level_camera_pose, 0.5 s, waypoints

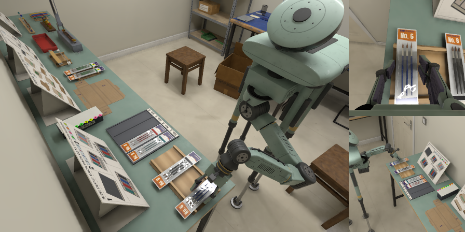R 158 806 379, -46 85 -26, -66 -13 74, 58. Base. Camera 851, 4 70 72, 100 -6 0
R539702345454585474434487574058 B500500500

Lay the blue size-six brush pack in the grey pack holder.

R539701345454585474434487574034
